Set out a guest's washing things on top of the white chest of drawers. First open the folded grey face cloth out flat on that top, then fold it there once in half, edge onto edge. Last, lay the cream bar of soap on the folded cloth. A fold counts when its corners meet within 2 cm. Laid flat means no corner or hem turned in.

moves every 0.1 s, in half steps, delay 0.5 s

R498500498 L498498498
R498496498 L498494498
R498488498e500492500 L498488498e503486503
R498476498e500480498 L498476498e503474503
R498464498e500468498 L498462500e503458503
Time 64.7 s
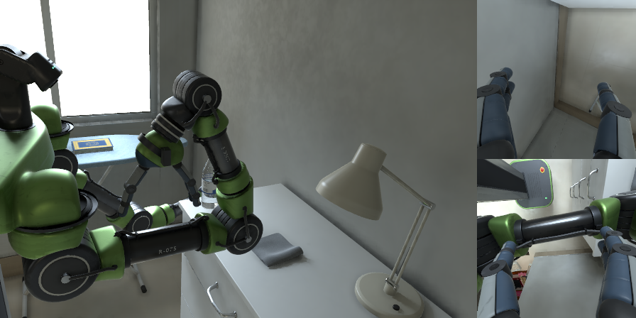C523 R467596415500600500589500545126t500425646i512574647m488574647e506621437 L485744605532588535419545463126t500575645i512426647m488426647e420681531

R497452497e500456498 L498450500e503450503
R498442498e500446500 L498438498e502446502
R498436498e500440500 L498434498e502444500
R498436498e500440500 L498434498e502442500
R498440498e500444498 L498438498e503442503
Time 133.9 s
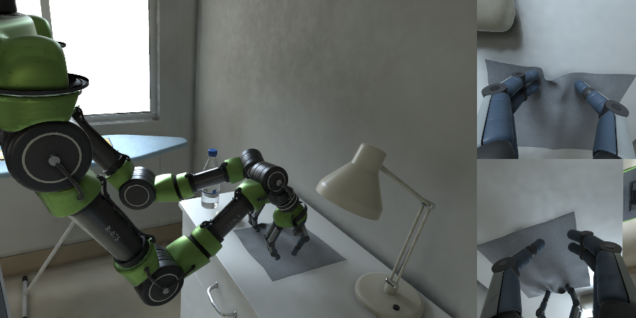C523 R543653461501600499402501478034t500474646i512525647m488526647e463640414 L534666514501600500589499546055t500537646i512464646m488464647e434631495

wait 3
Lt500509499i500490500m500490500
Lt500513499i500485500m500486500
Lt500511500i500485500m500485500
L496504499t500504501i500489500m500489500
Li500493500
L496502499t500499500i500498500m500497500
Lt500495499i500505500m500505500
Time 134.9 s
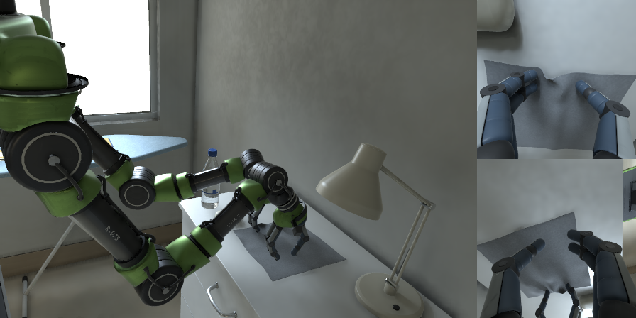C523 R543653461501600499402501478034t500474646i512525647m488526647e463640414 L534667514501600500589499546069t500544645i512458646m488458647e435630495

Lt500492499i500509500m500509500
Lt500493500i500509501
L498504500t500494500i500509500m500508500
Lt500496500i500507500m500506500
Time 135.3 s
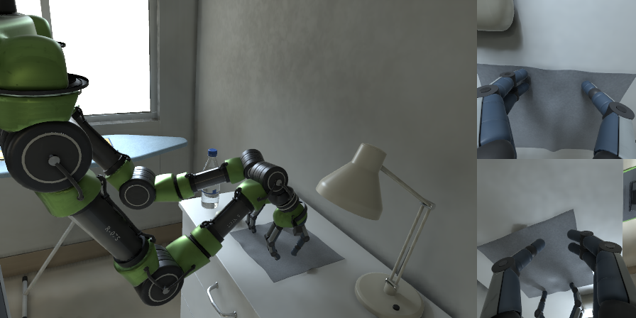C523 R543653460501600499402501478034t500474646i512525647m488526647e463640414 L534667514501600500589500546083t500548646i512448646m488448646e435630495

L498502502
Lt500498500i500505500m500504500
hold
L498502500
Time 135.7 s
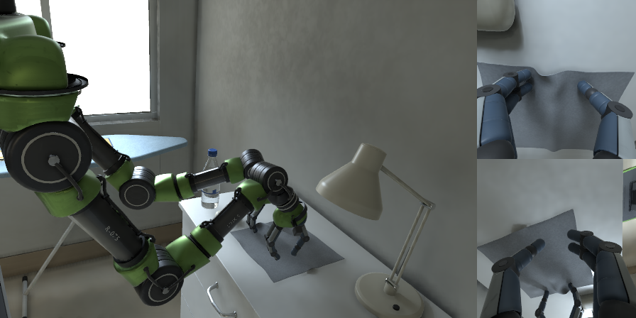C523 R543653460501600499402501478034t500474646i512525647m488526647e463640414 L534667514500600500589500546068t500541645i512455646m488456646e435630495

hold
hold
hold
L496478499t500501500i500500501
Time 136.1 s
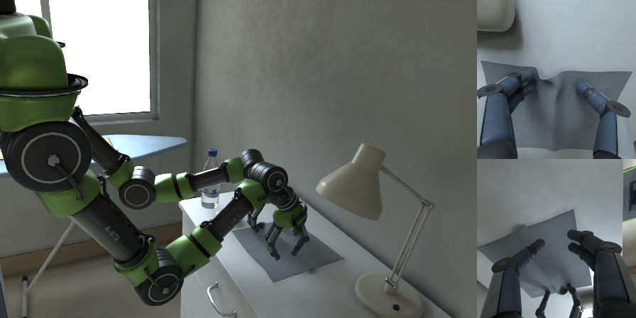C523 R543653460501600499402501478034t500474646i512525647m488526647e463640414 L534667514500600500589500546060t500538645i512460646m488460646e435630495

L494456499t500505501i500497501m500497501
L480440489t500510500i500492500m500492500
L462442477t500510500i500492500m500491500
L442452465
L431462460i500497500
L431472460
L440478466
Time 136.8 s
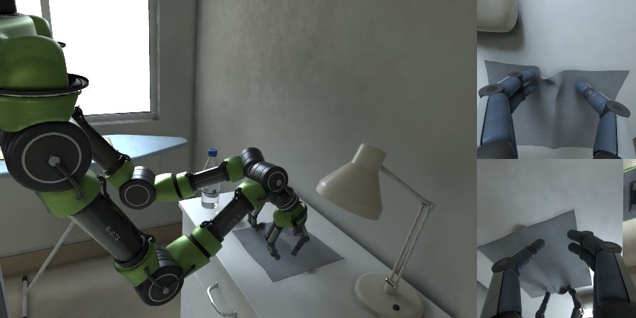C523 R543653461501600499402501478034t500474646i512525647m488526647e463640414 L534663514501600500589499546064t500541646i512459647m488459647e435630495

L460486477
hold
hold
hold
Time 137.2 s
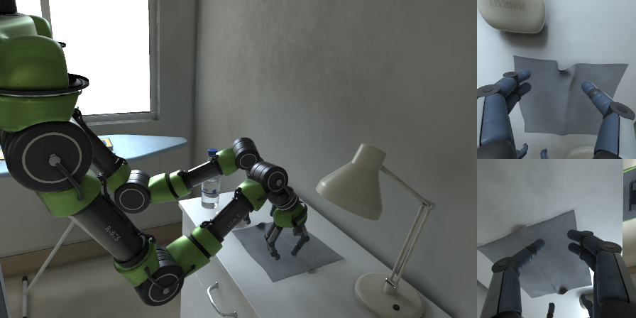C523 R543653460501600499402501478034t500474646i512525647m488526647e463640414 L525655509501600500589499546079t500549645i512452647m488452646e429635492

hold
L520504513
L541510528
L563518541
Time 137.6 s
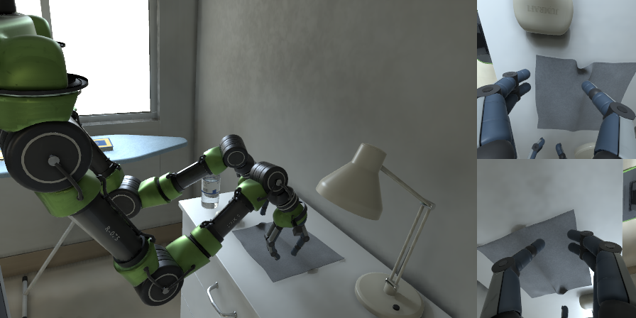C523 R543653460501600499402501478034t500474646i512525647m488526647e463640414 L519653505501600500589499546080t500549645i512452647m488452646e426637491

L568526544
L558538535
L539548525
L520546513
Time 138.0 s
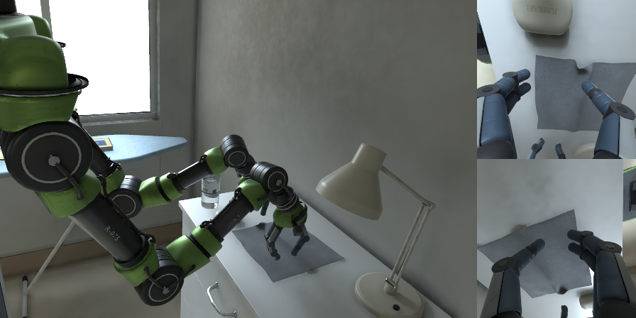C523 R543653460501600499402501478034t500474646i512525647m488526647e463640414 L522654507501600500589499546080t500549645i512452647m488452646e428636491

L509536506
L502526502
L500520500
L498514500
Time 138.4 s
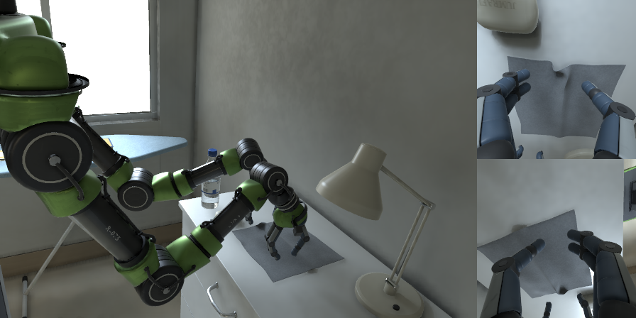C523 R543653461501600499402501478034t500474646i512525647m488526647e463640414 L532660513500600500589500546080t500549645i512452647m488452646e434631494

hold
hold
hold
hold
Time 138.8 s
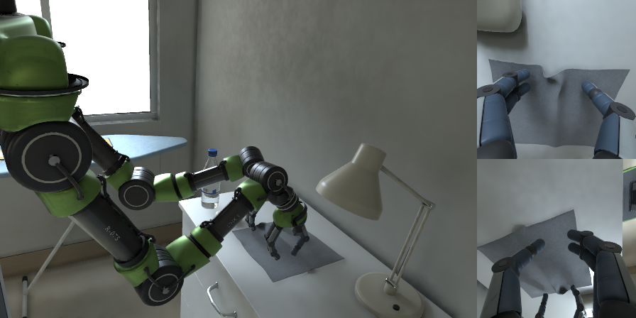C523 R543653460501600499402501478034t500474646i512525647m488526647e463640414 L533665514501600500589500546080t500549645i512452647m488452646e434631494

L498500500t500508500i500492500m500492500
L498502500t500513500i500487500m500487500
L498504500
L498504500i500493500
L498506500i500496500
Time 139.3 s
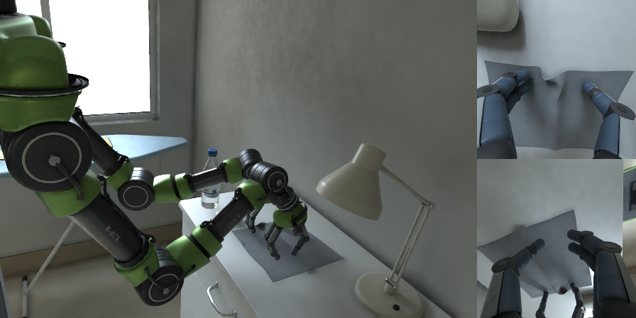C523 R543653460501600499402501478034t500474646i512525647m488526647e463640414 L533666514501600500589499546080t500549645i512452647m488452646e434631494

Li500497500
L496504499
hold
hold
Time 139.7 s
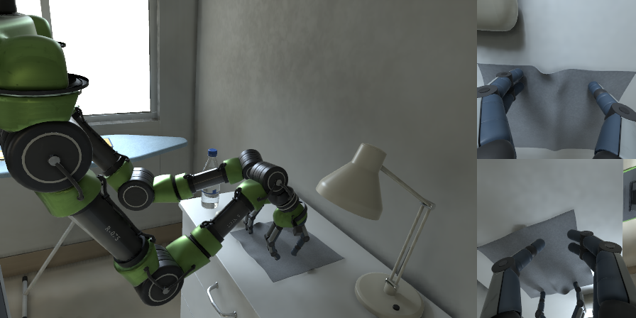C523 R543653461501600499402501478034t500474646i512525647m488526647e463640414 L533667514501600500589499546104t500561646i512440647m488440647e434631494

hold
L496504499
hold
hold
Li500501500
L496506499
hold
hold
L496504499
Li500501500
Li500502501m500500501
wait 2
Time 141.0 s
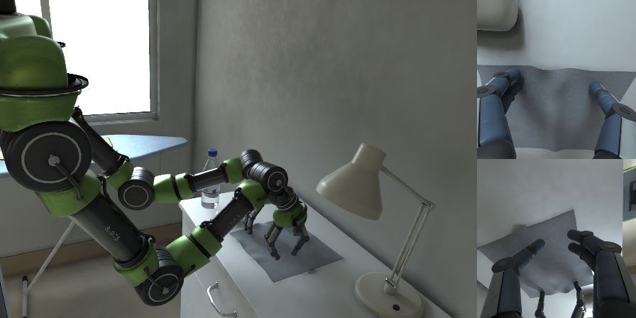C523 R543653460501600499402501478034t500474646i512525647m488526647e463640414 L533667514500600500589500546106t500562645i512438646m488439646e434631494

hold
L498484500t500496500i500505500m500503500
L494462499t500488500i500512500m500511500
L487446493502500498500t500488500i500512500
L472444486t500488500i500512500m500511500
L458456476t500488500i500512500m500511500
L449466472t500488500i500512500m500511500
L443476469t500488500i500512500m500511500
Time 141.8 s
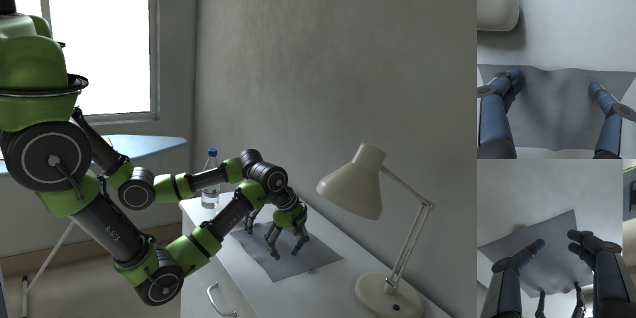C523 R543653461501600499402501478034t500474646i512525647m488526647e463640414 L533665514500600500589500546097t500558645i512443647m488443647e434631494

L443478469t500488500i500512500m500512500
L443480469t500488500i500512500m500512500
L447482472t500495500i500505500m500512500
L464488480t500495500i500505500m500506500
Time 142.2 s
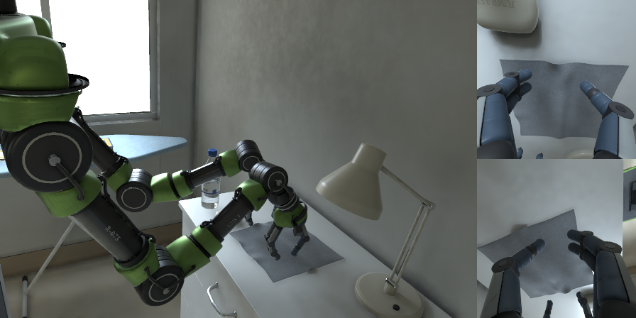C523 R543653460501600499402501478034t500474646i512525647m488526647e463640414 L528657510501600501589499546067t500542646i512458647m488456647e431633493

L480494489t500499500i500501500m500501500
Lt500495499i500504499m500502499
L496498499t500499500i500503500
Lt500497499i500503499m500504499
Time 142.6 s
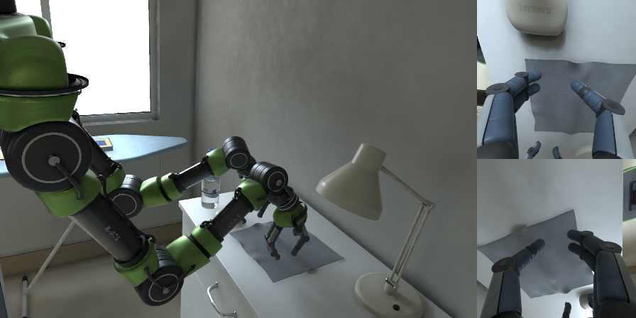C523 R543653461501600499402501478034t500474646i512525647m488526647e463640414 L519654505501600501589499546041t500529646i512471647m488470647e426637491

Lt500494499i500504499m500506499
R496510499 L497510497t500501500i500500501m500501500
R495532497500500502500 L495532497500498502500t500502501i500499501
R493550492 L493550494500496502500m500498501
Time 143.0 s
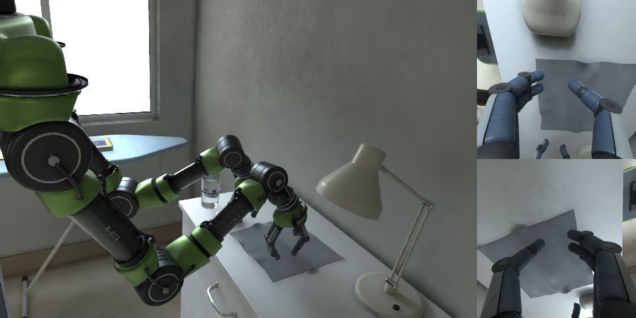C523 R543653461501600499402501478034t500474646i512525647m488526647e463640414 L517653504501600501589499546034t500526645i512474646m488474646e424638490

R492558490 L493558494500494502500
R493552492 L493552494
R495540495 L495540497
R497528497 L495530497500498500500
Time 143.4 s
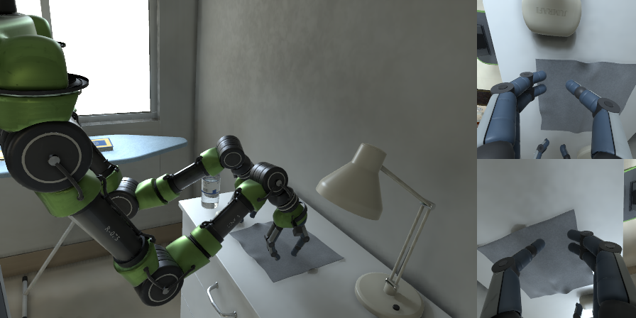C523 R543655460501600499402501478034t500474646i512525647m488526647e462641414 L516655504500600501589499546032t500525645i512475647m488476646e424638490

R496522499 L496522499
R496516499 L498516500
hold
R498508500500498502500
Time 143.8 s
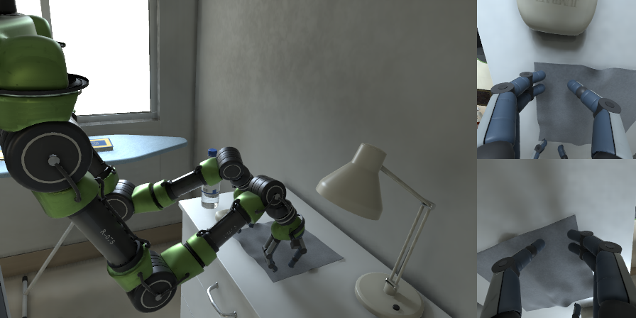C523 R542664459500600499402500478034t500474646i512525647m488526647e459643411 L516664503499600500588501548033t500526646i512475647m488475647e420640489

Ri500501500
R498506500500500502500
Lt500501500
hold
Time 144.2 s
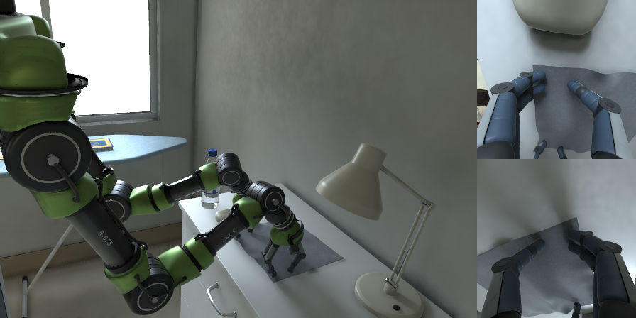C523 R542666459500600499402500478034t500473646i512525647m488525647e458643411 L515666503499600500587500549033t500526646i512475647m488475647e420641489

R498506502t500504500i500496500m500495500 Lt500496500i500505500m500504500
R500506502t500505500i500495500 L500504502t500495500m500505500
R502508502t500505500i500495500m500495500 L502506502i500505500m500505500
R501506504t500505500i500495500m500495500 L503506503t500495500i500505500m500505500
R501506504t500504500i500495500m500495500 L503506503t500495500i500505500m500505500
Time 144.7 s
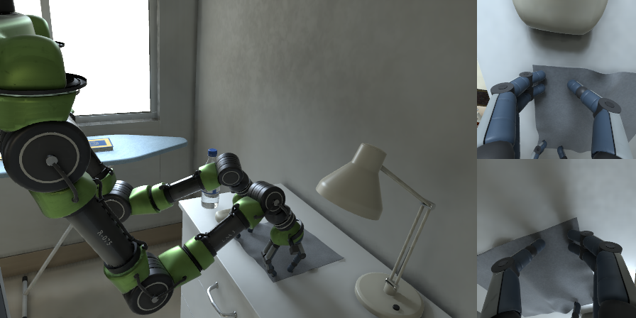C523 R542666459500600499402500478034t500474645i512525647m488525647e458643411 L515666503499600500587500549033t500526645i512475647m488475647e420641489

R503506505t500504500i500495500m500495500 L505506503i500505500m500505500
R503506505t500504500i500495500m500495500 L505506503t500496500i500505500m500505500
R503506505t500504500i500495500m500495500 L505506503t500496500i500505500m500505500
R503506505i500495500m500496500 Lt500496500i500505500m500504500
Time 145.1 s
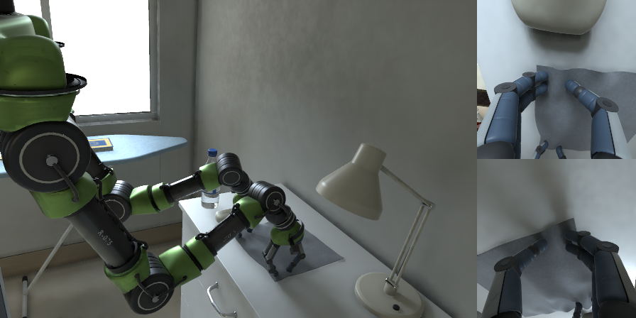C523 R542666459500600499402500478024t500479645i512520647m488520647e459643411 L516667503499600500587500549023t500521645i512480647m488480646e420640489

R503506505t500503500i500495500m500496500 L504508501t500496500i500505500m500504500
R503508505t500503501i500496500m500496500 L504508501t500496500i500505500m500505500
R503506505t500503501i500496500m500496500 L505508503t500497501i500505500
R503506505t500503501i500496501m500496501 L505506503t500497500i500505500m500504500
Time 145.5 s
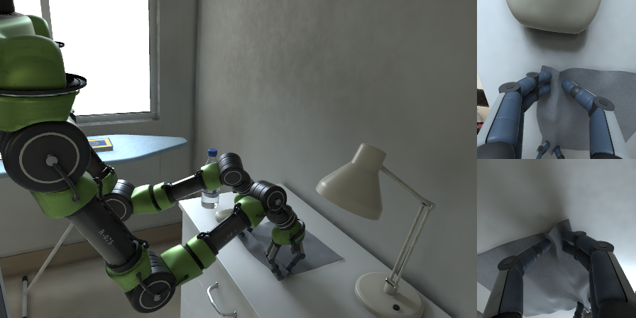C523 R543666460500600499402499478012t500484645i512514646m488514646e460642412 L517667504499600500587500549012t500515645i512486647m488486646e421640490

R503508505t500504500i500496500m500496500 L505508503t500496500i500505500m500504500
R503508505t500504500i500495500m500499500 L505508503t500496500i500505500m500504500
R501508504t500505500i500495500 Li500501500m500504500
Rt500499500i500495500 Lt500501500m500505500
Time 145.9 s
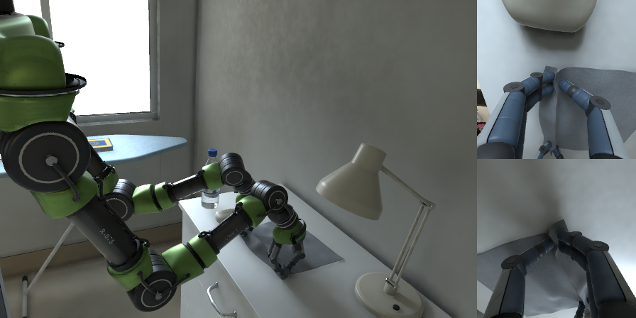C523 R544666461500600499402500478004t500489645i512509646m488510646e460642412 L518667504499600500587500549003t500511645i512490647m488490646e422639490

Rt500502499i500498499m500497499 L500508500m500503500
R498508502t500506497i500495497m500494498 Lt500496499i500504499m500503499
Rt500509497i500494497m500493498 Lt500492497i500506497m500504497
R498506500 L498506500t500491496i500507497m500505497
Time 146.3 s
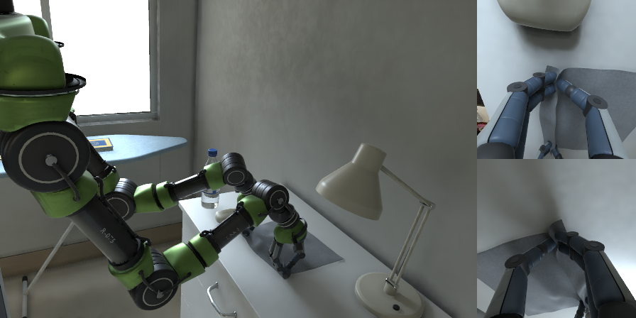C523 R545666461500600499402500478000t500491646i512505647m488510647e461641413 L519666504499600501587500549000t500508646i512492647m488493647e423639490

Rt500508497
Lt500493497
hold
hold
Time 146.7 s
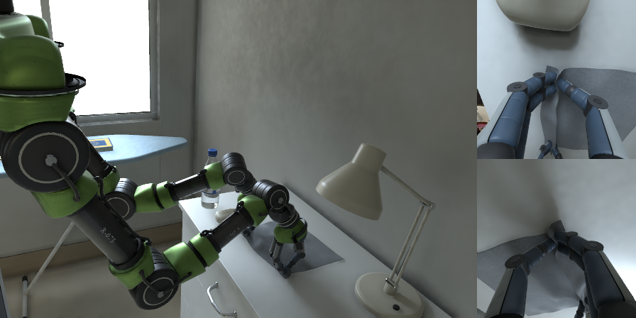C523 R545666462500600499402500478000t500492645i512505646m488508646e461641413 L519666505499600500587500549000t500508645i512493647m488493647e423639490

hold
hold
R496484499 L498482500
R496462501 L498460500
R496440501m500495498 L498440498
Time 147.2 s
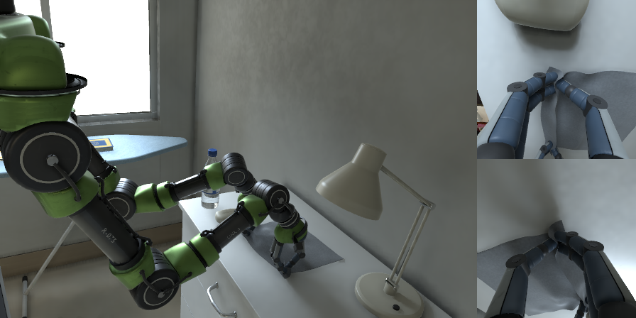C523 R545666462500600499402500478000t500492645i512505647m488508646e461641413 L519667505500600500587500549000t500508645i512494646m488493646e423639490

R492428498500500498500 L495428497
R483416492503500495500 L489418493501502494500
R474408488507498489500 L484408490505504489500
R467400484510498484500 L478400487507504485500
R459396481510498482500 L473394484510504482500
